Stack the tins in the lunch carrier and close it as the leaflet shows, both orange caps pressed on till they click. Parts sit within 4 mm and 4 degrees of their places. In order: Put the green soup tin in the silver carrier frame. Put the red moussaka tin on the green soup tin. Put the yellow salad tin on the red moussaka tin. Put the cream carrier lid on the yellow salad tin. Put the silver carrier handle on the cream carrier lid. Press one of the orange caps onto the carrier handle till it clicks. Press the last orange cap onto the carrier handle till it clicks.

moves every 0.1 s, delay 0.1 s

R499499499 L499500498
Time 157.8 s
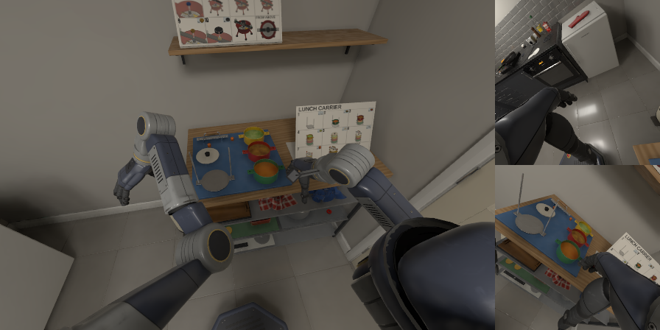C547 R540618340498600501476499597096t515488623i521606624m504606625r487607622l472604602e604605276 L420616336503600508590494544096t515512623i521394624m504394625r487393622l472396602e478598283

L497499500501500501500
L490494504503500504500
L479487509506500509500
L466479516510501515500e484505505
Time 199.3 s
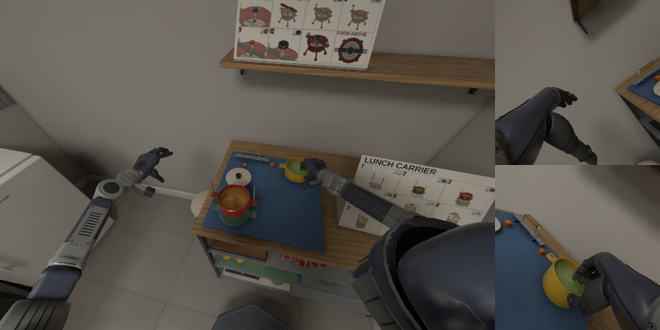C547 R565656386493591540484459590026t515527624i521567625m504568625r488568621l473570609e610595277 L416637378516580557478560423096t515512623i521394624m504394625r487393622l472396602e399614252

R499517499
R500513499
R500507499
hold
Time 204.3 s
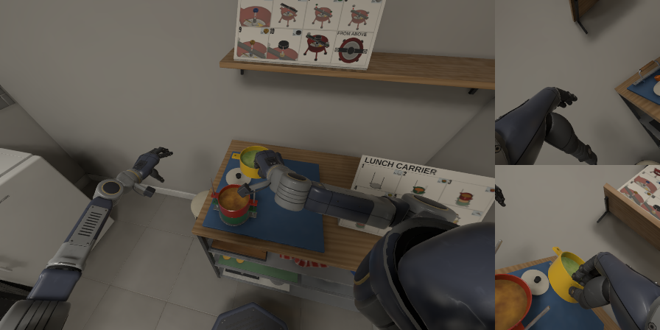C547 R511617355492590542479457588000t517539623i524552625m504552625r488560621l472549609e596596301 L416637378516580557478560423096t515512623i521394624m504394625r487393622l472396602e400614252

R464485464502498499500e452506532
R469497463e455507523
R476512466501499500500e465510511
R485520475t498527487i495482491e480511502
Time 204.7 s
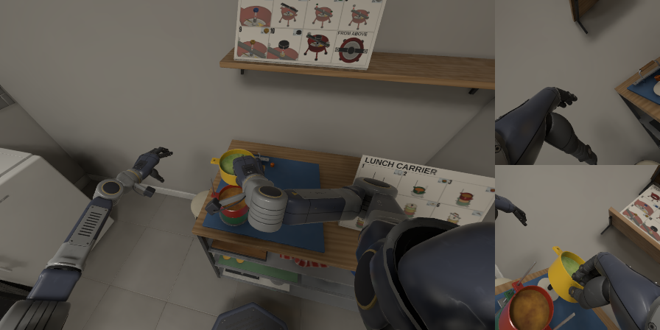C547 R494610340492589544477455586000t517539623i524552625m504552626r488560621l472549609e576599314 L416637378516580557478560423096t515512623i521394624m504394625r487393622l472396602e400614252

R495520488
R500515497
hold
hold
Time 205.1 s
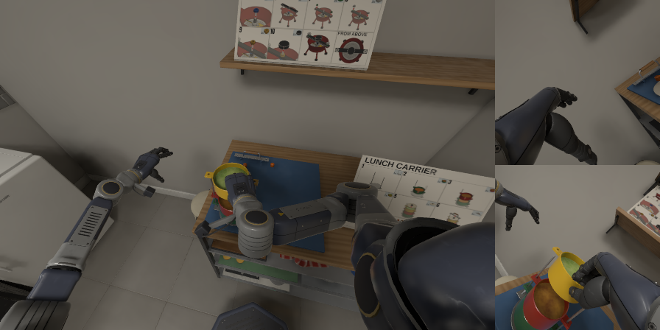C547 R489619333492589544477455586000t517539623i523552625m504552626r488560621l473549609e572603314 L416637378516580557478560423096t515512623i521394624m504394625r487393622l472396602e400614252

hold
hold
R501503499
R502508500501501501500
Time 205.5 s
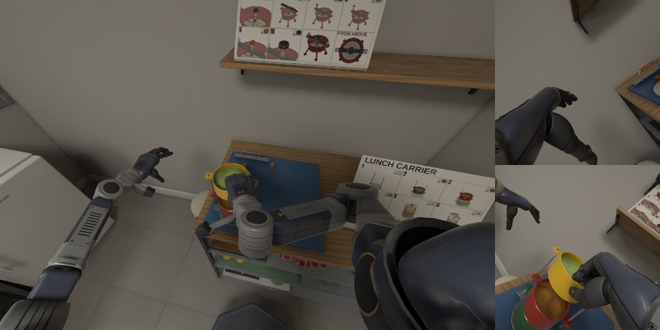C547 R489619333492589544477455586000t517539623i523552625m504552626r488560621l473549609e572603314 L416637378516580557478560423096t515512623i521394624m504394625r487393622l472396602e400614252

R502511500t497526487i496481490m501491495r501496499
R501511499
R501511498
R500509498i498482491
